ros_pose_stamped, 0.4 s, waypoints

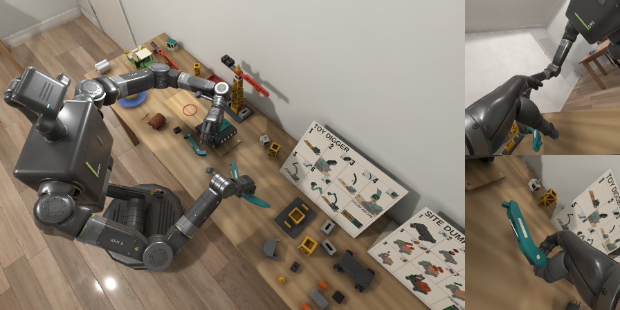R 607 -56 66, 8 -14 -99, 76 65 -3, 28, tips 16 26 124, 24 69 125, 6 68 126, -10 41 58, -21 40 53. L 459 142 182, -18 -68 -71, 18 68 -71, 96, tips 15 12 123, 24 -105 124, 6 -106 125, -10 -40 67, -22 -39 60. Base. Camera 544 -479 1138, 2 49 -87, 100 -3 0
right_pose: {position: {x: 0.6070, y: -0.0564, z: 0.0665}, orientation: {x: 0.417, y: 0.905, z: -0.046, w: 0.066}}
right_gripper: {position: 0.0276}
right_thumb: {thumb_x: 0.0157, thumb_y: 0.0256, thumb_z: 0.1241}
right_index: {index_x: 0.0240, index_y: 0.0686, index_z: 0.1254}
right_middle: {middle_x: 0.0061, middle_y: 0.0678, middle_z: 0.1256}
right_ring: {ring_x: -0.0095, ring_y: 0.0406, ring_z: 0.0581}
right_little: {little_x: -0.0212, little_y: 0.0399, little_z: 0.0528}
left_pose: {position: {x: 0.4587, y: 0.1423, z: 0.1824}, orientation: {x: -0.120, y: -0.916, z: 0.379, w: 0.049}}
left_gripper: {position: 0.0960}
left_thumb: {thumb_x: 0.0150, thumb_y: 0.0122, thumb_z: 0.1229}
left_index: {index_x: 0.0240, index_y: -0.1055, index_z: 0.1242}
left_middle: {middle_x: 0.0064, middle_y: -0.1063, middle_z: 0.1251}
left_ring: {ring_x: -0.0102, ring_y: -0.0403, ring_z: 0.0665}
left_little: {little_x: -0.0219, little_y: -0.0385, little_z: 0.0600}
base: {forward: 0.0000, left: 0.0000, turn_left: 0.000}

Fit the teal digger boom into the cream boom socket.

right_pose: {position: {x: 0.6005, y: -0.0300, z: 0.1034}, orientation: {x: 0.501, y: 0.862, z: -0.036, w: -0.066}}
right_gripper: {position: 0.0124}
right_thumb: {thumb_x: 0.0159, thumb_y: 0.0390, thumb_z: 0.1209}
right_index: {index_x: 0.0235, index_y: 0.0624, index_z: 0.1241}
right_middle: {middle_x: 0.0057, middle_y: 0.0597, middle_z: 0.1230}
right_ring: {ring_x: -0.0105, ring_y: 0.0416, ring_z: 0.0561}
right_little: {little_x: -0.0214, little_y: 0.0417, little_z: 0.0511}
left_pose: {position: {x: 0.4584, y: 0.1397, z: 0.1871}, orientation: {x: -0.072, y: -0.942, z: 0.323, w: -0.046}}
left_gripper: {position: 0.0708}
left_thumb: {thumb_x: 0.0150, thumb_y: -0.0036, thumb_z: 0.1241}
left_index: {index_x: 0.0239, index_y: -0.0847, index_z: 0.1255}
left_middle: {middle_x: 0.0064, middle_y: -0.0887, middle_z: 0.1251}
left_ring: {ring_x: -0.0103, ring_y: -0.0403, ring_z: 0.0663}
left_little: {little_x: -0.0217, little_y: -0.0386, little_z: 0.0599}
